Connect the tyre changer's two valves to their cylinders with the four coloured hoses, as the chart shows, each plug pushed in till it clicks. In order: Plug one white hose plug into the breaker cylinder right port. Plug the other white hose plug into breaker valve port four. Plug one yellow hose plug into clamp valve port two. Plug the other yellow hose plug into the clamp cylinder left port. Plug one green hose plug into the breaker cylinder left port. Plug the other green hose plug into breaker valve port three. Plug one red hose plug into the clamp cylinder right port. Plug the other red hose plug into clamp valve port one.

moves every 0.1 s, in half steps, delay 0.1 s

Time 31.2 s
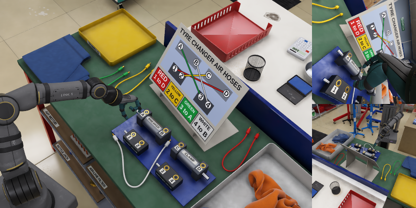C553 R488797454519596479585495553031t512509604i513569605m505537563e393732410

R453516479537506527500t500493500i500507500
R454522478537506527500t501498500i500502500
R455526475537508527500t501493500i500507500
R453530473537508527500t500497500i500502500
R454534470538506526500t500493500i500507500
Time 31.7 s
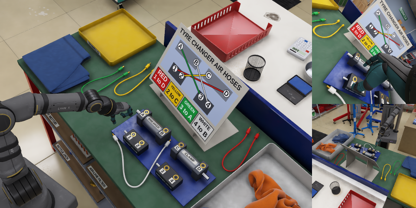C553 R478801451501600503587497548043t513502604i513577605m505537563e395724395

R455538469535506526500t500497500i500502500
R462538471530504522500t500493500i500507500
R470534478521504517500t500491499i500509499
R482524486511502511500
R492514493505502506500
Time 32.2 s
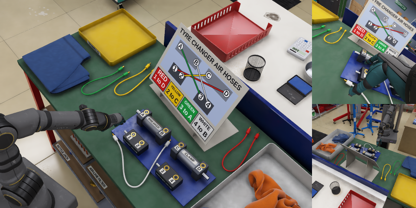C553 R471807447489597522589500546059t513491604i513587604m505537563e401720381

hold
hold
hold
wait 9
R502506499i500499500
R503514500500498500500t500506501i500494500
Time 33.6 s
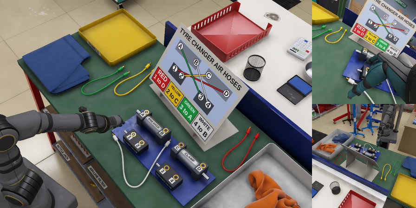C553 R470808446488597523589501545060t513490603i513587605m505537563e402720381

R503526500t500509499i500488493
R504534502500496500500t500512494i500489490
R505538503500496500500t500513488i500490487
R505538506502494499500t500511488i501491492e566504481
R505540506501494502500t501511492i501490496
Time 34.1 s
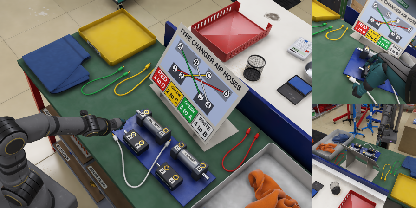C553 R471814446487597522588501547032t513508594i513568593m505537563e409721379

R503542508501492502500t501510496i501491499
R502548506t501509499
R502546506500494500500t500504500i500496500
R502542503499494498500t500501500
R504540502i500499500
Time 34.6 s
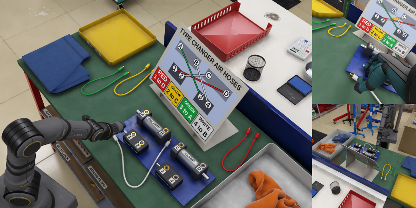C553 R471821448486596523586501550017t514518591i514559592m505537563e419721379

R504534502500496500500t500502500
R504528502500496500500t500503499i501496499m500500499
Rt500502500i500500499m500500499
Ri500501500m500499500
Rm500500501
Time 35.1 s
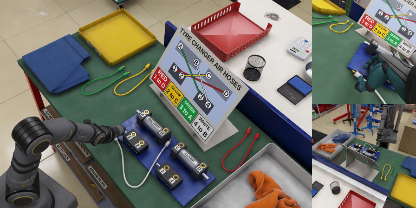C553 R472827448486596522585501553014t514520591i514558591m505536562e424723382

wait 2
R500502500
R500506500
R500510500
R500512500
R500514500500502500500
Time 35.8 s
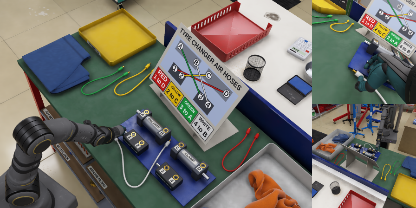C553 R472828448486597522585500553015t514520591i514558591m505537563e425723382

R500514500
R500512500
R500512500
R500512500m500500499
R500514500
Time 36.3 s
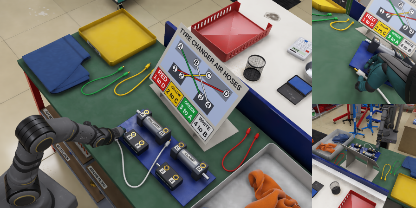C553 R471830448486597522585500553015t514520591i514558591m505537563e426724384

R499512498
R495508497500496500500
R502500499500500500500
R503500500501498502500
Rm500500501
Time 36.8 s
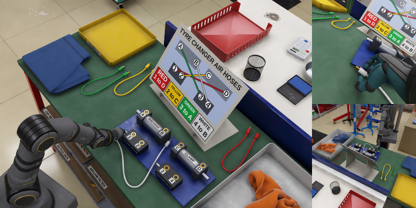C553 R471832448486597522585500553015t514520591i514558591m505537562e427725384

hold
hold
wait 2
R500504500500498500500
R496506498500496500500
R493506495500494500500
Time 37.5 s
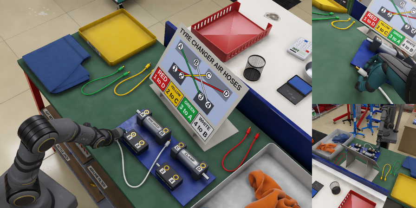C553 R471832448486597522584500554015t514520591i514558591m505536562e428725384

R492504493500494503500
R491502492500494503500
R491502492500494503500
R488502491500492500500
R488502491
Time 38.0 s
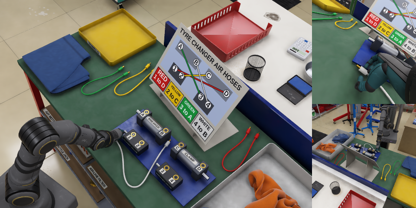C553 R469832447484597521582501557015t514520591i514559591m505537563e428725382

R488502491500494500500
R489502493500492500500
R489502493500492500500
R491502495500492500500
R492502496
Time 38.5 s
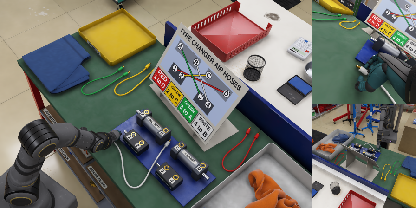C553 R467833445484597520579500561015t514520591i514559591m505537563e429725380

hold
hold
hold
hold
hold
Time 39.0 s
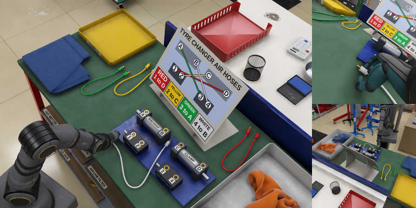C553 R466833445483597520578501563015t514520591i514559591m505537563e429725379

hold
R503502500500498500500
R503504500500494500500
R503506500500492500500
R503506500500492500500
R504506502500492500500
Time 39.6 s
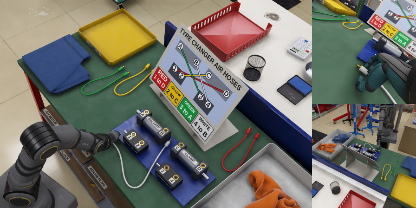C553 R466834444483597519576500565015t514520591i514558591m505537563e431725378

R504508502
R501500502500498500500
hold
Ri499502501
R501498502
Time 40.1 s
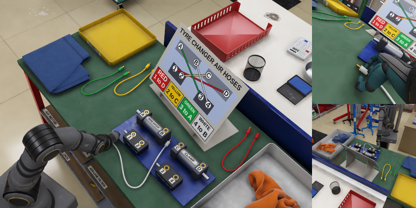C553 R466834444483597519575500567014t514520591i514557591m505537563e431726378

Ri499502501
hold
hold
Ri499502500
hold
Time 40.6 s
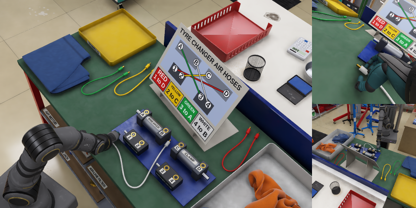C553 R466834444483597519575500567014t514520591i514558592m505537563e431725378

R500500500500498503500
R499500498i499502500
R496500498
R496500498
R496502498500500500500
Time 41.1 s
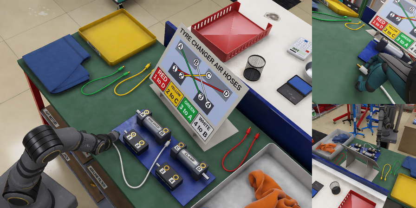C553 R466834444482596519574501567015t514520591i514559592m505537563e432726377

Ri500499500
hold
hold
hold
hold
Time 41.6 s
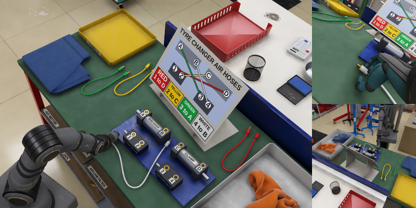C553 R465834444482596519574501567015t514520591i514559592m505537563e432725377

hold
hold
hold
R501502502
hold
Rm500500499
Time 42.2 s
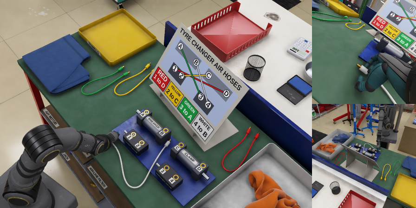C553 R465834444482596519574501567015t514520591i514559592m505537563e432726377

R500502500t500503500i500497500
Rt501505500i501495500
Ri501495500
Rt500503500i500495500m500500501
Ri500495500
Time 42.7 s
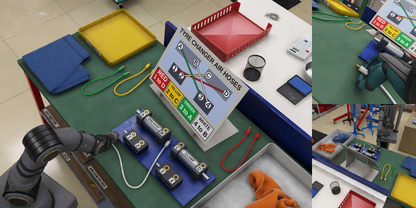C553 R465834444482596519574501567009t515524591i515555592m505536562e432726377

Rt500502500i501495500
R501502502t500502500i501495500
Rt500503500i500497500
Rt500501499i500498499m500500499
Rt500504498i501495497m500500498
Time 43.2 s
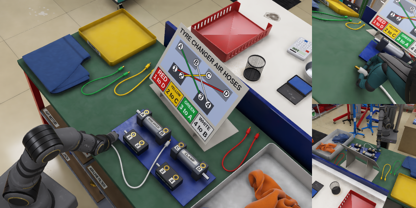C553 R465834444482596519574501567004t515526591i515549592m505536563e432726377

Rt501507496i502492495m500500497
Rm500500497
Rt501507498i501493497m500500497
Rt500504499i500496499m500500497
Rt500503499
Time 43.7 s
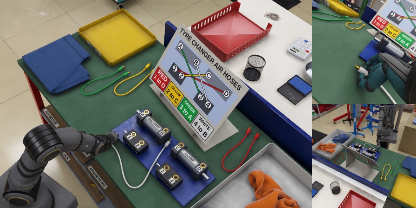C553 R465835444482596519574501567003t515527589i516548591m505537558e432726377

Rt500505499i500495498m500500497
R500496500t501509496i501491495
R500490500t502514493i503487492
R501484502t502513494i503488493m500501498
R503478500t501509496i502491495
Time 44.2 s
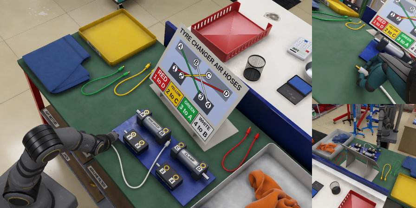C553 R465834444482596519574501567002t515528589i515547591m505537555e431725377

R503476500m500501498
R503474500
R502472499
R502472499
R502474499
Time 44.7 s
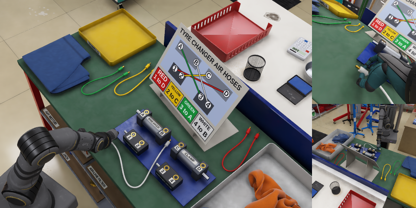C553 R465829444482596519574501567003t515528589i517548591m505538553e428724373

R500474500
R501474502
R501474502
R501478502
R500482500
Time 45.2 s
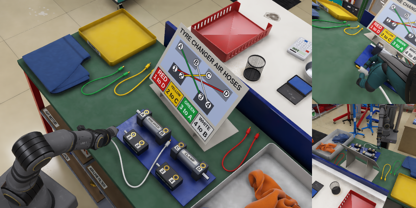C553 R465824444482596519574501567003t515528589i517548591m505538553e426723369

R500488500
hold
hold
hold
hold
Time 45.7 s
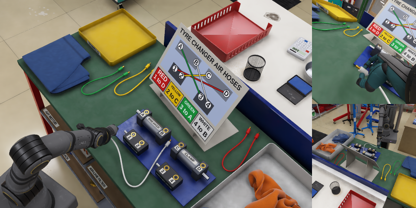C553 R465822444482596519574501567003t515528589i517548591m505538553e426723367

R508492504499500493500
R517484505499500486500
R531470506499498476500
R541460506498498468500
R545456502496498462500
R546458497493498459500
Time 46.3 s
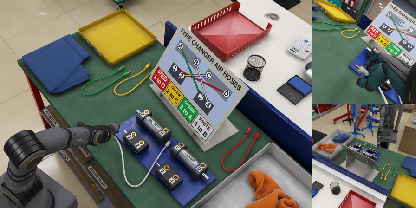C553 R469819445492598518573494568003t515528589i517548591m505538553e421722370

R544464491491496459500
R543468484488494459500
R547472478486492460500t502508497e432502559
R547472473485492461500
R549474472485492461500
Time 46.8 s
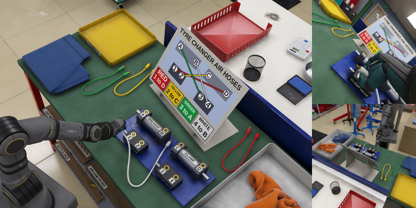C553 R480811442520597512566477571003t516528589i517548591m505538553e405720382

R548476470485492461500
R546478468483492460500
R544482468483492460500
R541484468482490461500
R539486469481490464500
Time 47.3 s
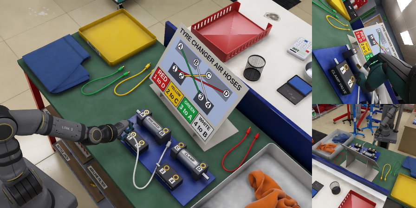C553 R489806437542591504556470577003t516528589i517548591m505538553e398723392

R536486469481490464500
R536486469479490463500e481536569
R534488466479490463500
R536492464479488463500
R534494463480488465500
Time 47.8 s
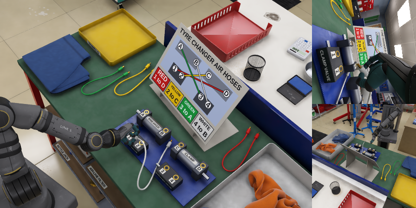C553 R497803430565576496542468585003t516528589i517547591m505538553e393730407

R536496461480488462500
R539498459479488463500
R542500457479488463500e538548561
R547502453478488466500
R549504449478488466500
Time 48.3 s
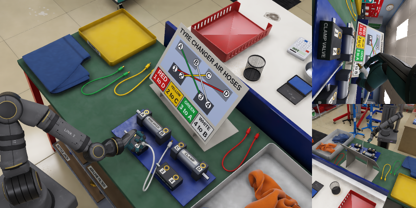C553 R504802423580559494528472592003t516528589i517547591m505538553e397736416

R551504445478488466500
R551504442478488466500
R554504442478488469500
R552504443479490471500
R546504451482490474500
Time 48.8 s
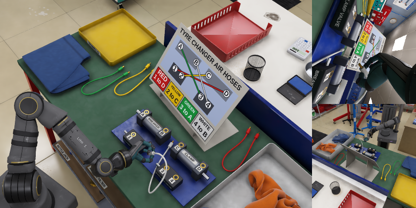C553 R515802411593537494514482597002t516528589i517547591m505538553e414747425

R535504460487492480500
R523504474490496487500
R512502486495498494500
hold
hold
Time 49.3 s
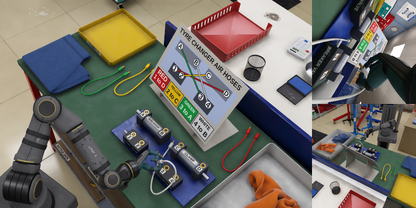C553 R520802405596526495508488599002t516528589i517547591m505538553e422751426

hold
R507502499497500500500
R514504499
R526510497494498499500
R535514493492498499500
R541516491490498497500
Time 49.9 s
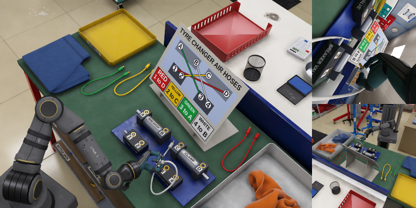C553 R522803405597526495508490599002t516528589i517547591m505538553e425753426

R543518489489498496500
R543520489489498496500e538540503
R544522488488498497500e534572517
R542522485490498497500e528614529
R538522487492498499500e520646532
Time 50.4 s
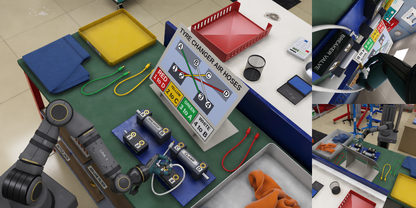C553 R531806403597523495506498600002t516528589i517547591m505538553e432763428

R527520492t501509497i501490494e511624524
Rt501512496i502488493
Rt500512495i502490495
Rt500511494i502491495
R501500502t500513493i502489494
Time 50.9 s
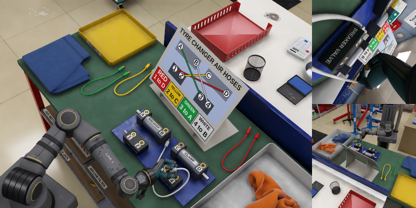C553 R535809401597523495506500600000t517533589i516541589m505538552e434779430

Rt500514492i503488492
hold
Rt500515491i503487491
hold
hold
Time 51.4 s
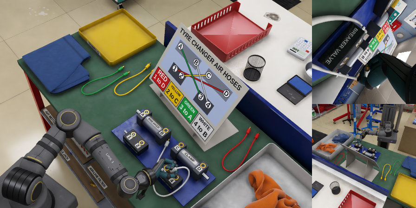C553 R535809401597523495505500600000t517533590i516541590m505538552e434779431

Rt500516490
hold
hold
hold
hold
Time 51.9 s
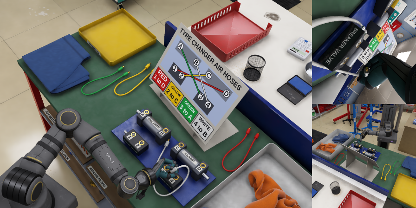C553 R535809401597523495505500600000t517534590i516541591m505538552e434779431

hold
hold
hold
hold
Ri504486489
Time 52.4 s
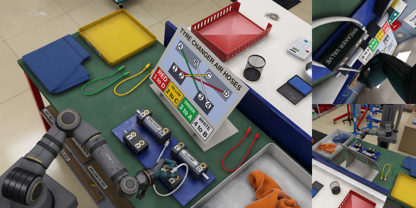C553 R535809401597523495505500600000t517534590i516541591m505538552e434779431

hold
B498500500
Rt501516489i504485488 B490503500
Rt501517489 B475507500
B461511500
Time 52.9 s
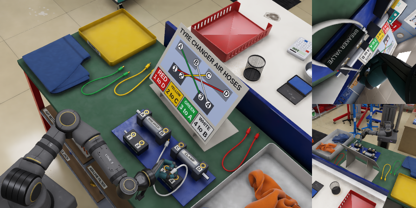C553 R533810400597523495506501600000t517534590i516541591m505538552e433779430

Rt501517488i504484487 B454512501
B455512501
Rt501516490i504486489 B464509500
Rt500514492i503488491 B479505500
Rt500510494i502490493
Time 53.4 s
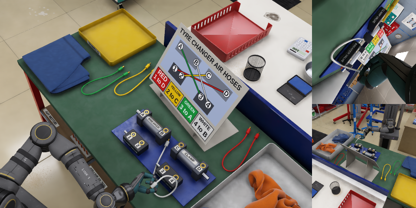C553 R515809386597522495505500600000t517534590i516541591m505538552e416779416

hold
hold
hold
Rt500513492i502488491
Rt500515490i503487489
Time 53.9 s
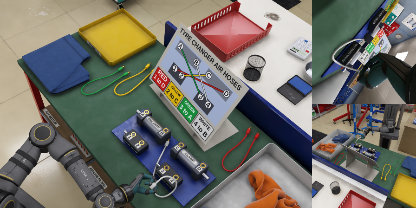C553 R516809386597523495505500600000t517534591i517541591m505538552e414779415

hold
hold
hold
Ri503487490
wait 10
R497502505501502504500
R490502510505504509500t500511494i502490493e485472504
R484504518508508517500t500511493i502489492e475448504
R476506524510512523500t500514491i503487490e467428500
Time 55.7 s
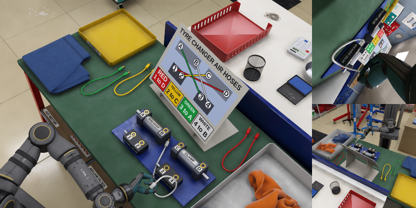C553 R515809386597524494506500600000t517534591i516541591m505538552e414778415

R472510530513514526500t501516490i503486489e462422500
R471512531514514530500t501518488i504484487
R471512531514514530500t501519486i504483485
R471512531514514530500t502521484i505481483
R472512530514514530500t502520485i504483485
